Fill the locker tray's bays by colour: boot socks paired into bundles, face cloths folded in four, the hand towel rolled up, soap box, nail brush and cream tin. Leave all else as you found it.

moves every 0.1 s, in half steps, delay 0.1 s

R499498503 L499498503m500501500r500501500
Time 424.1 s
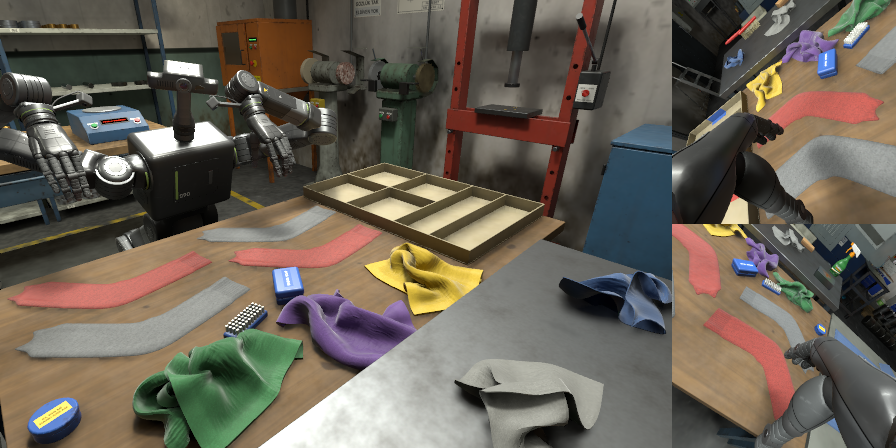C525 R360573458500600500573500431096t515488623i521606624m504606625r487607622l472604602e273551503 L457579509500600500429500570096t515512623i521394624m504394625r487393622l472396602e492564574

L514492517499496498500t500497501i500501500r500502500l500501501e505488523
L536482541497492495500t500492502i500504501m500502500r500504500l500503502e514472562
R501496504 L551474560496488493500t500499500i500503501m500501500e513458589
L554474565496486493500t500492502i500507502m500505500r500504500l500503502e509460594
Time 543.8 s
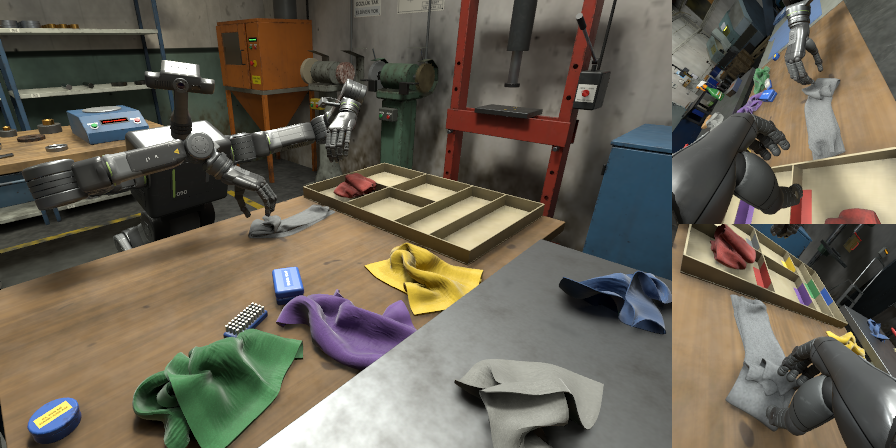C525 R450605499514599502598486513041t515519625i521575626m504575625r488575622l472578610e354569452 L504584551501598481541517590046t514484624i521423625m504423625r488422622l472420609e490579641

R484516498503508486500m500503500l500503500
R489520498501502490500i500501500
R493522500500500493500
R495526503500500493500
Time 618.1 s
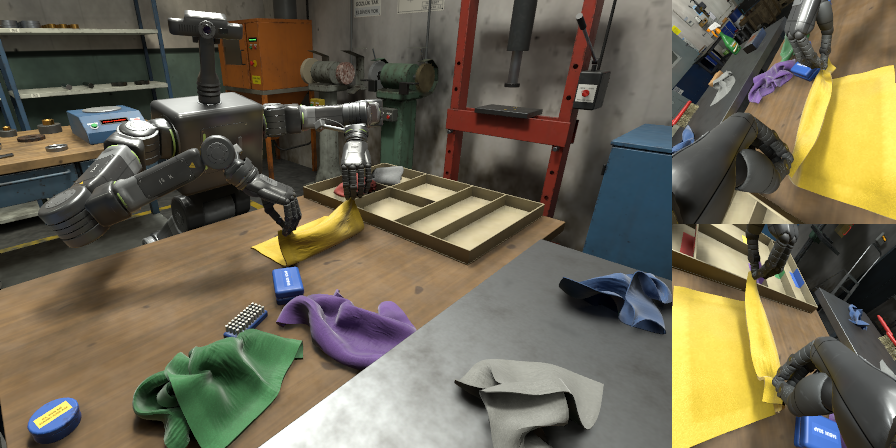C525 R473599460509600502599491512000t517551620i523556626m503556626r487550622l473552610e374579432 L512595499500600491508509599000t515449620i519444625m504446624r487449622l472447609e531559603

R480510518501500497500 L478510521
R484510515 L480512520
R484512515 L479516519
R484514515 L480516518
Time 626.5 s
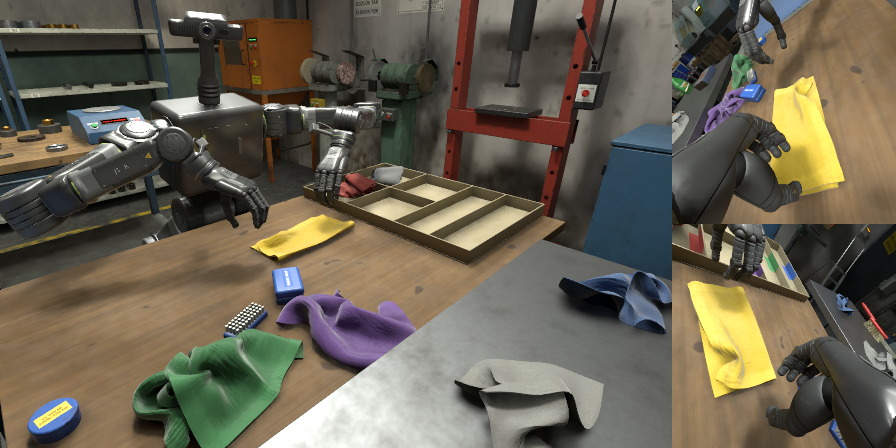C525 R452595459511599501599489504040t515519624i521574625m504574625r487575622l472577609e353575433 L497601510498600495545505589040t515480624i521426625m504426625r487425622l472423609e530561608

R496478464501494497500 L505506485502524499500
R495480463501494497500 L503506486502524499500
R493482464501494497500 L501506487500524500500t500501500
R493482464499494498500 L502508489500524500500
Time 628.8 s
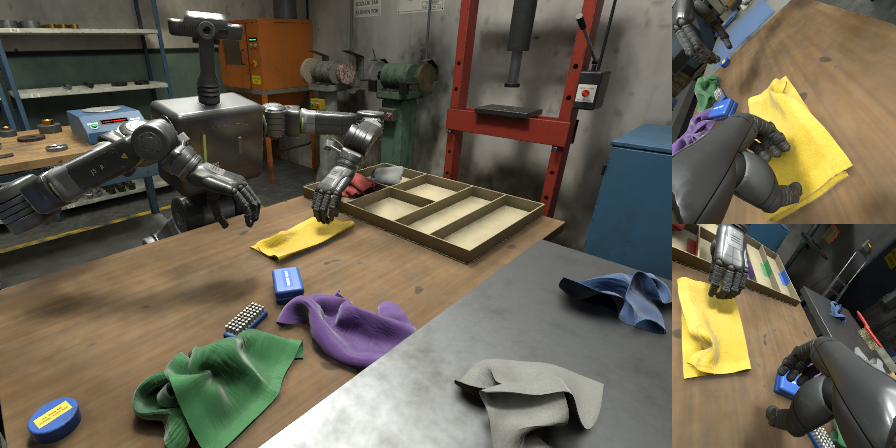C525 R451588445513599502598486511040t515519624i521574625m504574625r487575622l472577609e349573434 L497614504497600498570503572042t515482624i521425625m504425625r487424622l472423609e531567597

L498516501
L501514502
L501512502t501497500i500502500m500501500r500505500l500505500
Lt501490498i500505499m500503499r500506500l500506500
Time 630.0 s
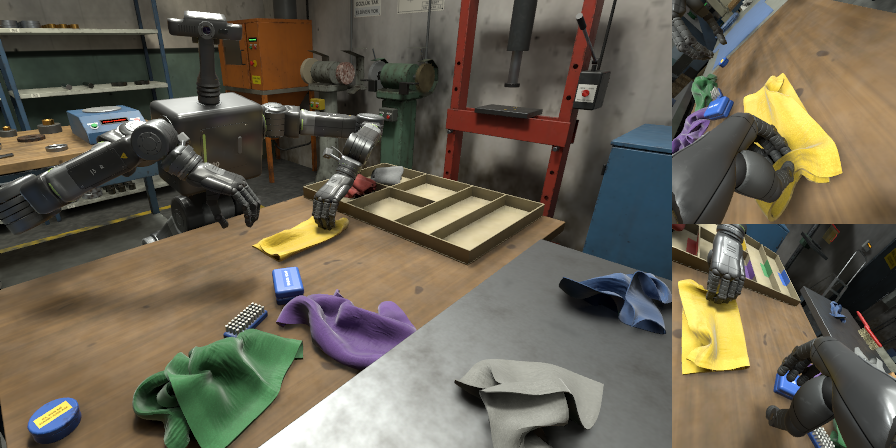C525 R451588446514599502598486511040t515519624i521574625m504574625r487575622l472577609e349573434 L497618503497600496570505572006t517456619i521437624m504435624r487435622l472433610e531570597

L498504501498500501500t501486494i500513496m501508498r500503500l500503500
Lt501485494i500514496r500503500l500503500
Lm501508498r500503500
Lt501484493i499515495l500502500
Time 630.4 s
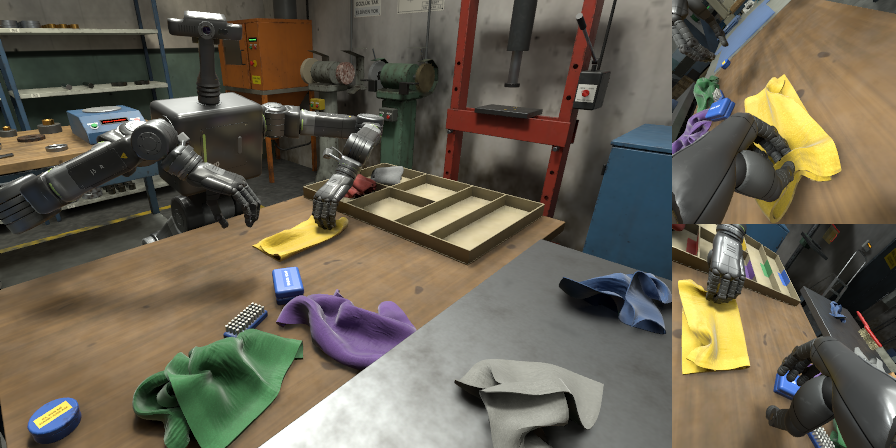C525 R451588446514599502598486511040t515519624i521574625m504574625r487575622l472577609e349573434 L496618503496600495570507571004t518456620i521438625m504437625r487440622l472438610e531571597

L498506501501500502500m500508497r500503500l500502500
Lt501483493i499515495m500509497l500502500
L498506501500500500500
L499506503t501483492i500516495r500502499l500501500
Lt501482492m500509497r500503499l500502500
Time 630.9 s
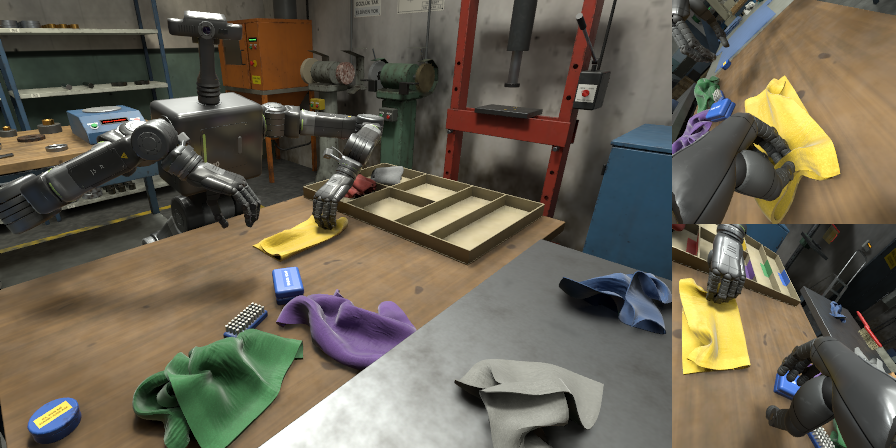C525 R451588446514599502598486511040t515519624i521574625m504574625r487575622l472577609e349573434 L496618503496600494570507571003t518456620i521438625m504439625r487442622l472441609e531571597

Li499517494
hold
Lt501481491i499517494m501509497r501502500l500501500
L499508503
Lt501480491m501509496
Lm500509496r500502500l500501500
L498502504i498518493
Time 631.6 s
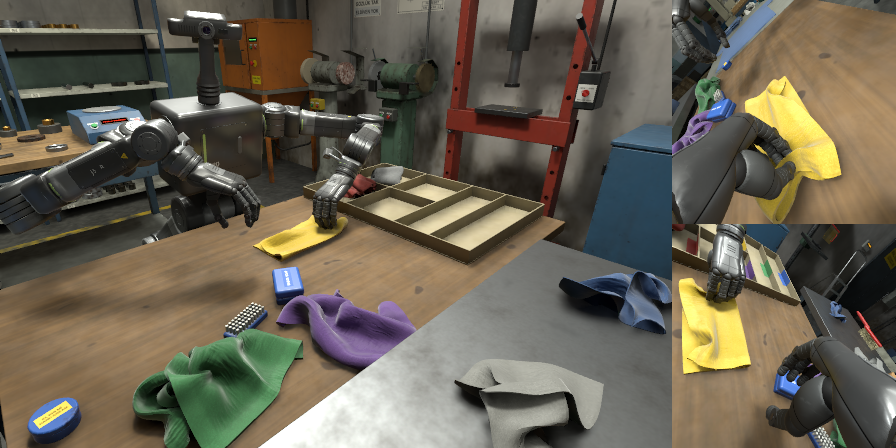C525 R451588446514599502598486511040t515519624i521574625m504574625r487575622l472577609e349573434 L496618502496600494570507571002t518457621i522439626m504440625r488444622l472443609e531571597

L498494504m500510496l500501500
L499486503m501510496r500502499
L498480501t501480490
L498476501t502479490i500519493l500501500e502484499
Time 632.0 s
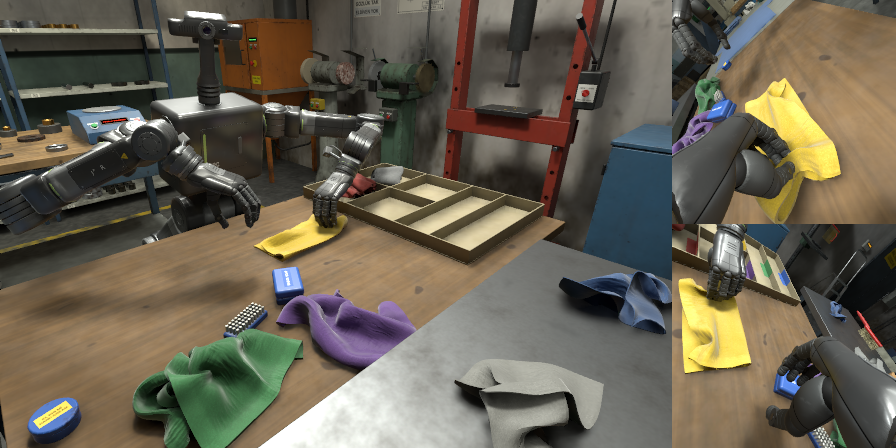C525 R451588445513599502598486511040t515519624i521574625m504574625r487575622l472577609e349573434 L496616503496600495570507571002t517456621i520439626m504440626r487445622l472444609e531571597

L498474501r500501500
L501474502
L498476501i500520493m500510496r500502500
L500480500
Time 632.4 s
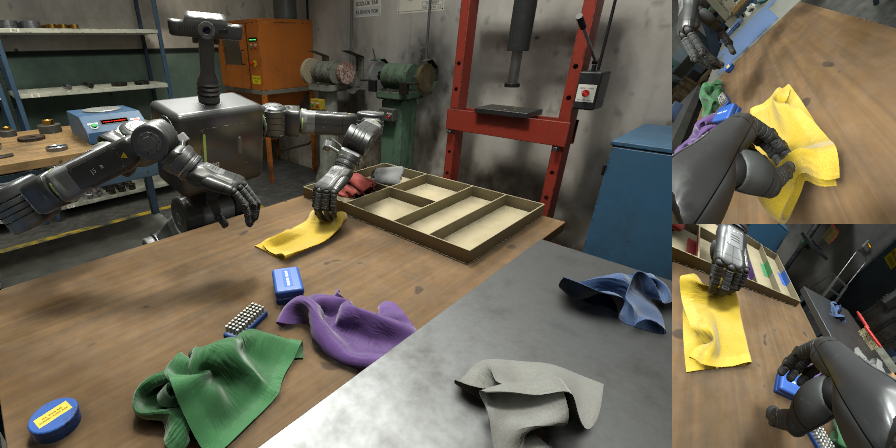C525 R451588446514599502598486511040t515519624i521574625m504574625r487575622l472577609e349573434 L496611503496600495570507571002t517456622i520439626m504441626r487446622l472445609e531568597

Lt501478489l500501500
Li499520492m501510495
Lr500501500
hold
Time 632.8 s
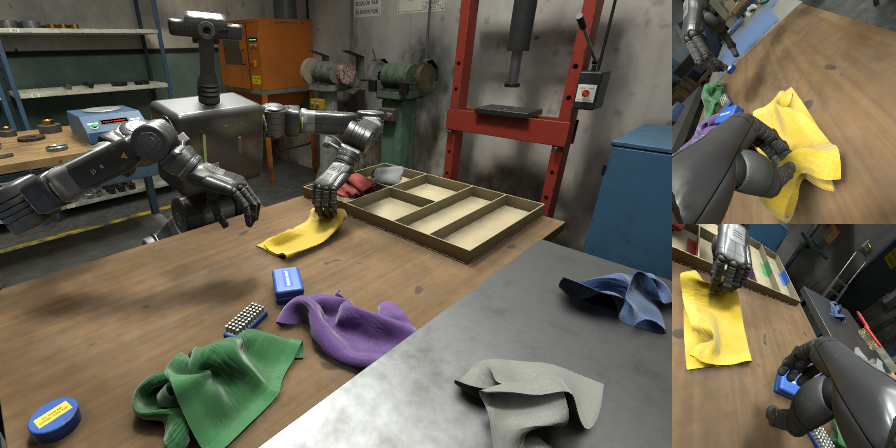C525 R451588445514599502598486511040t515519624i521574625m504574625r487575622l472577609e349573434 L496609502496600495570507571002t517457622i520439626m503441626r487447622l472446609e531567596

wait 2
Lt502477489
L498492501
L496470498498498501500l500501500
L495446496498494501500
L495438496499494503500
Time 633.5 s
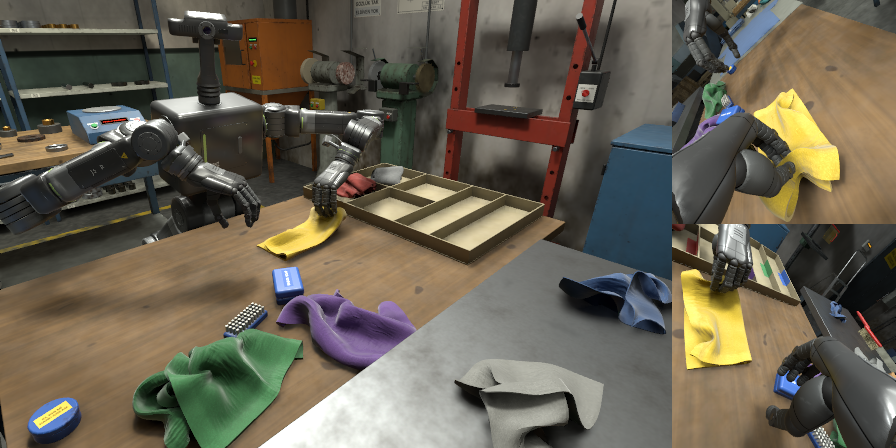C525 R451588446513599502598486511040t515519624i521574625m504574625r487575622l472577609e349573434 L496607502495600494569507572001t517456622i520439626m503441626r487448622l472446609e532566596

L495438496499494503500
L497440495497494502500e501472497
L498440497498494501500
L500440500499494503500
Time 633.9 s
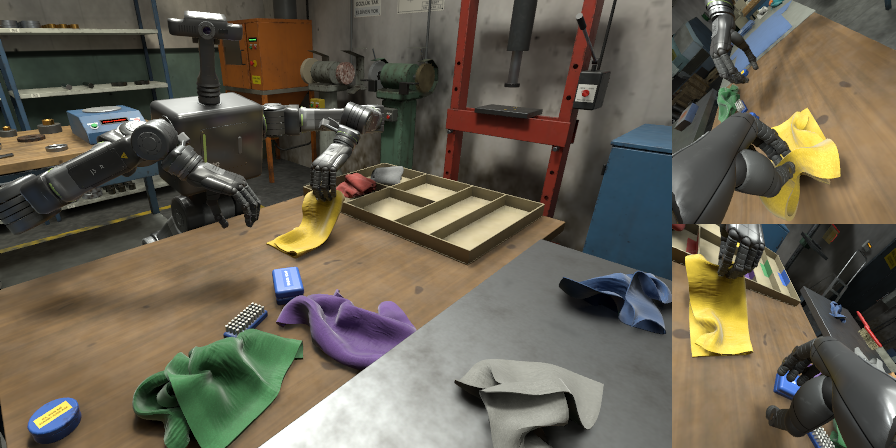C525 R451588446514599502598486511040t515519624i521574625m504574625r487575622l472577609e349573434 L495595501494600493566509575001t517456622i520439626m503441626r487448622l472447609e532561595

L501442502498492504500
L506442506495488503500
L509440511495484503500
L513440516493482504500
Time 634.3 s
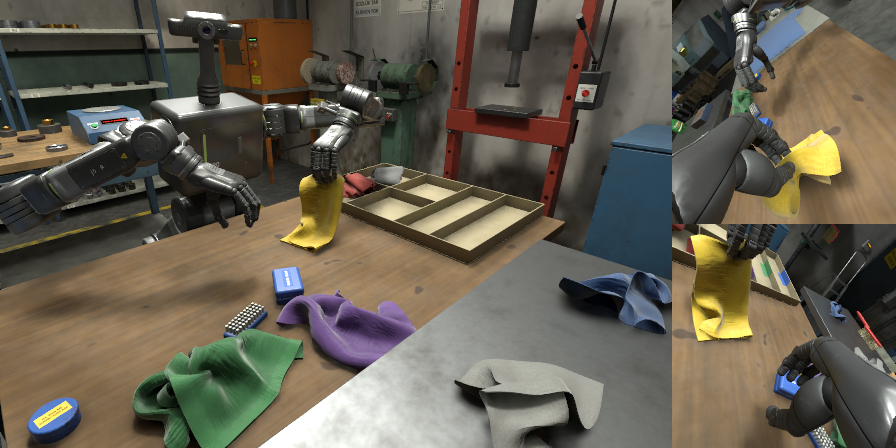C525 R451588445514599502598486511040t515519624i521574625m504574625r487575622l472577609e349573434 L495583501493599491561512578001t517456622i520439626m503441626r487448622l472447609e532556596

L514442517492480503500e495474532
L515442516492480503500
L514442517493480504500
L515442516493480504500
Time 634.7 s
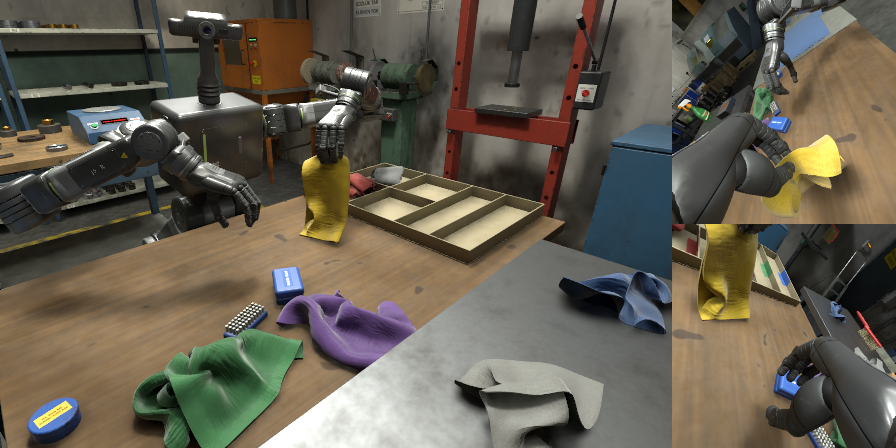C525 R451588446514599502598486511040t515519624i521574625m504574625r487575622l472577609e349573434 L498572503492599486551516585001t517456622i520439626m503441626r487448622l472447609e531552602

L516446518493482504500
L521448522492482503500
L525458527495480503500
L530468535497478502500
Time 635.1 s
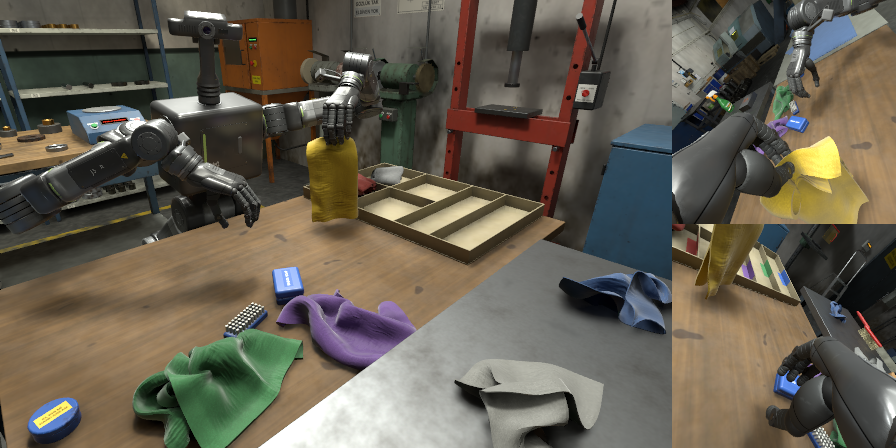C525 R451588445514599502598486511040t515519624i521574625m504574625r487575622l472577609e349573434 L502559507492597479536523590001t516456622i520439626m503441626r487448622l472447609e529549607

L536480541497478499500m501511495
L541488545499476498500
L543494548500476500500e484506556
L546496549498476501500i500521492e481506555
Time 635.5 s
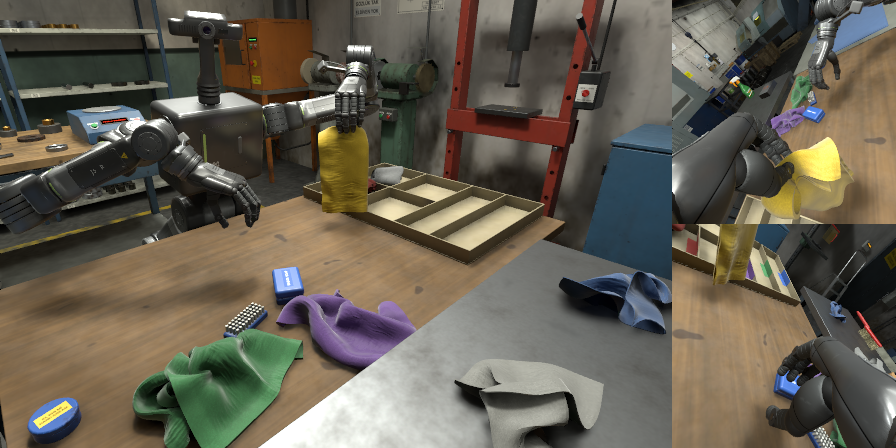C525 R451588446514599502598486511040t515519624i521574625m504574625r487575622l472577609e349573434 L510555514495597476521525595001t516456622i520439626m503441626r487448622l472447609e527549617

L549498549497476499500r500501500e480508554
L546498549499476498500
L546498549500476500500
L546496549500476500500t502477488
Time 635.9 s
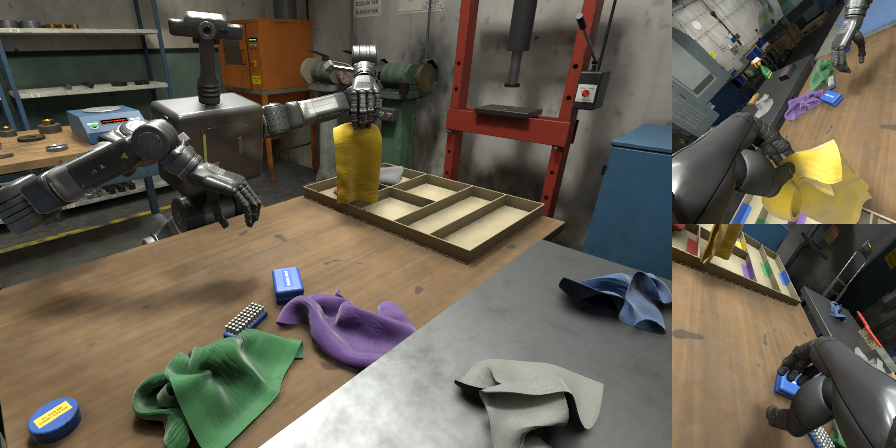C525 R451588446513599502598486511040t515519624i521574625m504574625r487575622l472577609e349573434 L519555523499597474506526596001t517456622i523440626m503441626r487448622l472447609e523551628

L546498549500476500500
L548498548499478498500
L548496548499476498500
L548496548500476500500
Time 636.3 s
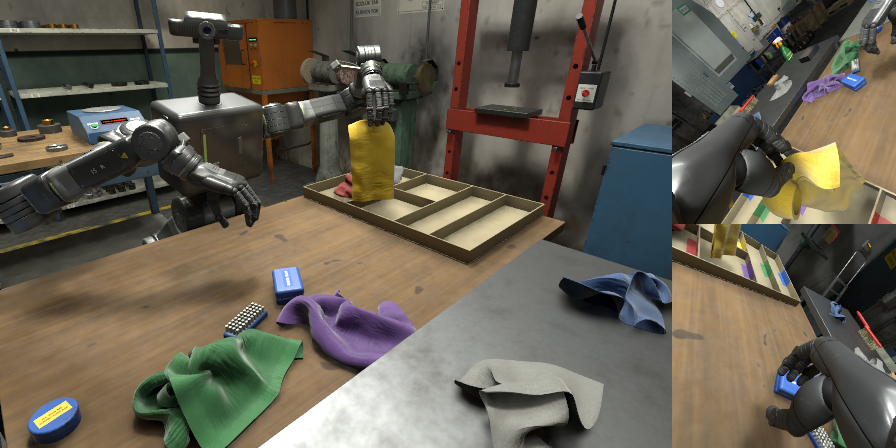C525 R451588446514599502598486511040t515519624i521574625m504574625r487575622l472577609e349573434 L529555533503596474489526596001t516456622i524441626m503441626r487448622l472447609e518554636

L546498549500476500500
L546498549499476498500m501512495
L544498550499476498500
L547500550500478500500t503476488
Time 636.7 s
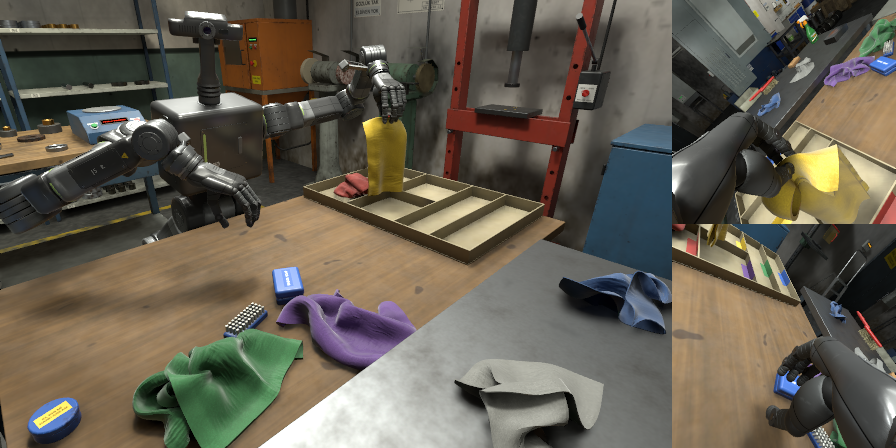C525 R451588446513599502598486511040t515519624i521574625m504574625r487575622l472577609e349573434 L541554545508596474471527592001t516457622i524441626m504441626r487448622l472447609e514556642

L547502550501478502500r500501499
L548502548503478501500l501501500
L547502546503478501500
L546502544503480501500
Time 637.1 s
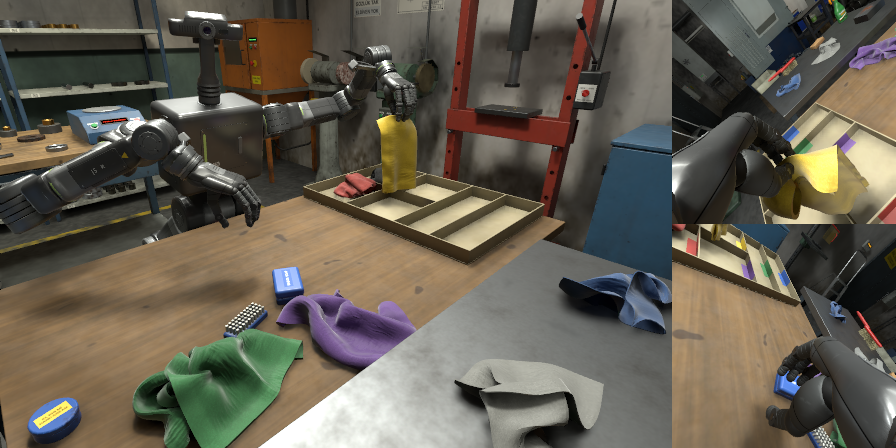C525 R451588446513599502598486511040t515519624i521574625m504574625r487575622l472577609e349573434 L550555554511596476458527587001t515457622i524441626m504441627r487448622l472447609e511558647

L544502545502480499500
L544502545502480499500
L547502546500478500500i496519492
L548502548501478502500
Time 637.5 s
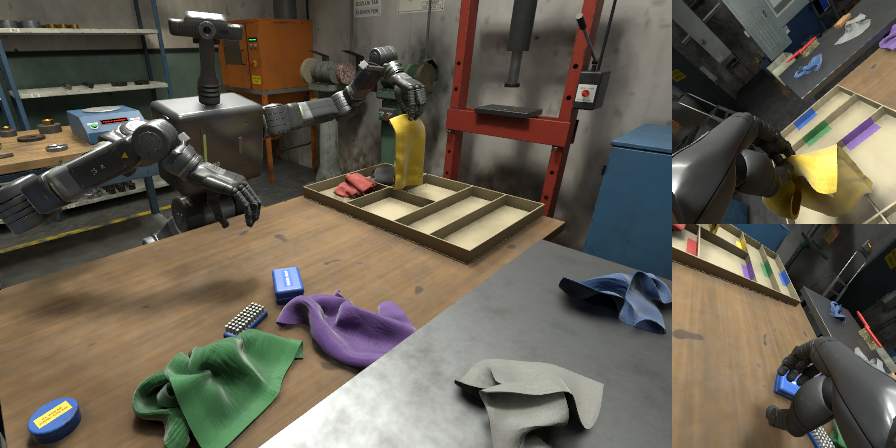C525 R451588446513599502598486511040t515519624i521574625m504574625r487575622l472577609e349573434 L562556565515597479444525579001t515457622i524441626m504441627r487449621l473448609e509559649

L543502544503482501500
L524500525502490499500
hold
hold
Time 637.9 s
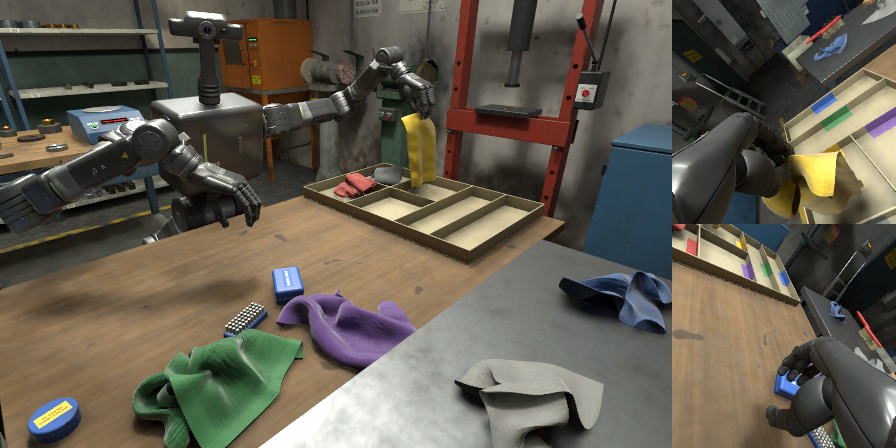C525 R451588446513599502598486511040t515519624i521574625m504574625r487575622l472577609e349573434 L570557574516597482435524572001t513456622i522441626m504441627r487449621l473448609e508559650

hold
hold
hold
L496496498
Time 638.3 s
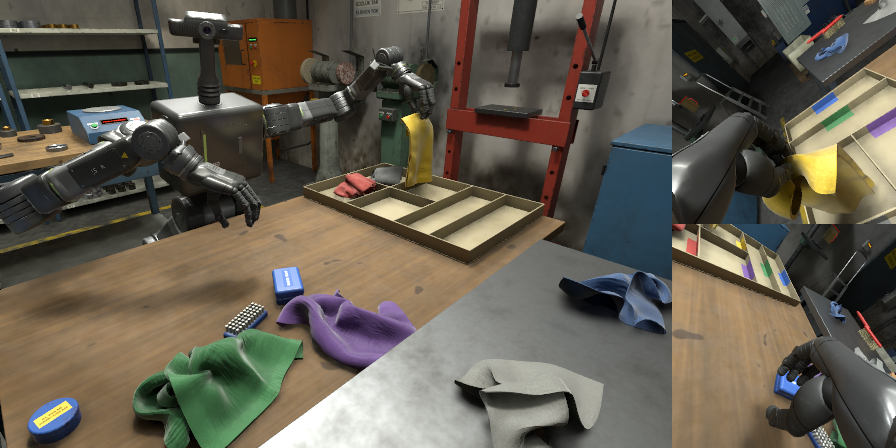C525 R451588446513599502598486511040t515519624i521574625m504574625r487575622l472577609e349573434 L570557574517597482435525572001t513456622i522441626m504441627r487449621l473448609e507559650

hold
L496496498
hold
hold
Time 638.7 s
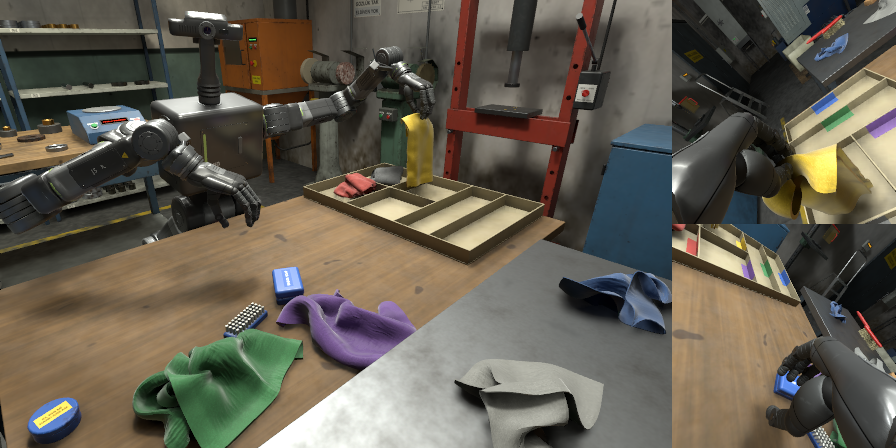C525 R451588446513599502598486511040t515519624i521574625m504574625r487575622l472577609e349573434 L570557573517597482435525572001t513456622i522441626m504441627r487449621l473448609e508559650

hold
hold
hold
hold
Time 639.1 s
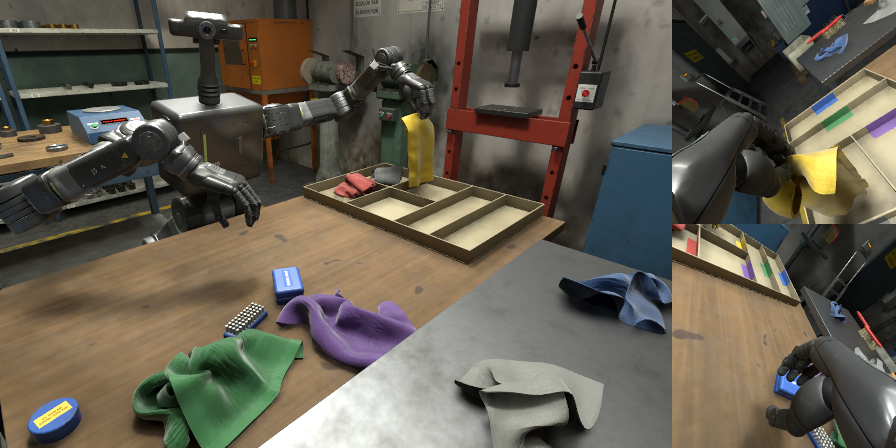C525 R451588446513599502598486511040t515519624i521574625m504574625r487575622l472577609e349573434 L570557573517597482435525572001t513456622i522441626m504441627r487449621l473448609e508559650

hold
hold
hold
hold
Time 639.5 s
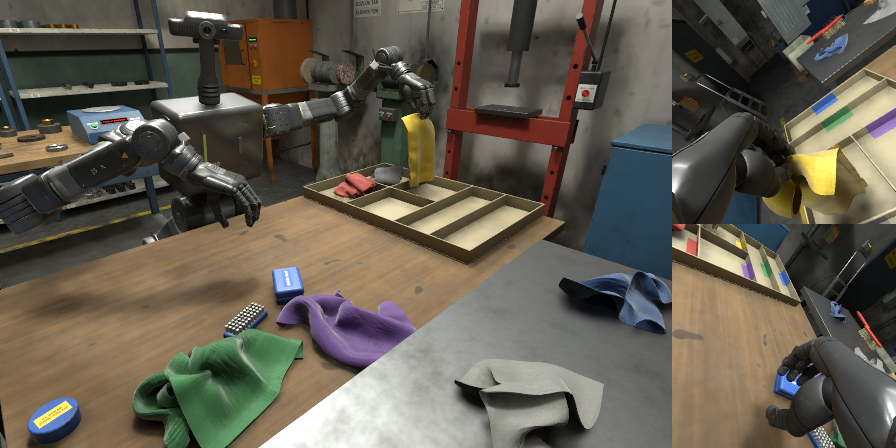C525 R451588446513599502598486511040t515519624i521574625m504574625r487575622l472577609e349573434 L570557573517597482435525572001t513456622i522441626m504441627r487449621l473448609e508559650

hold
hold
hold
hold
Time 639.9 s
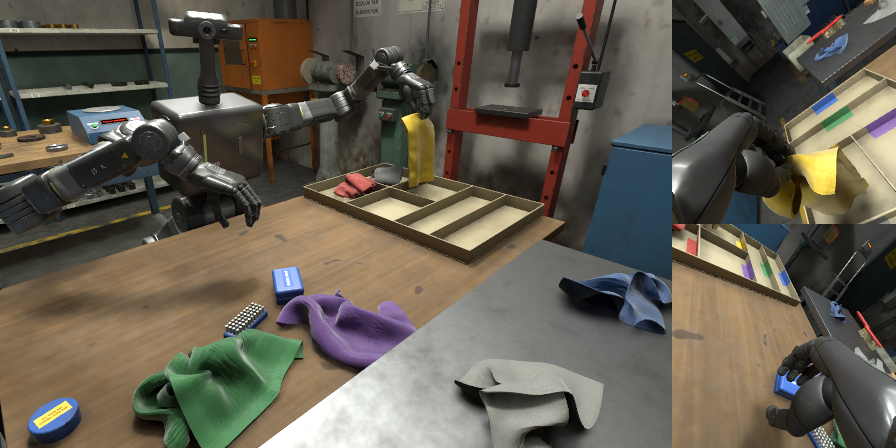C525 R451588446513599502598486511040t515519624i521574625m504574625r487575622l472577609e349573434 L570557573517597482435525572001t513456622i522441626m504441627r487449621l473448609e508559650

hold
hold
hold
hold
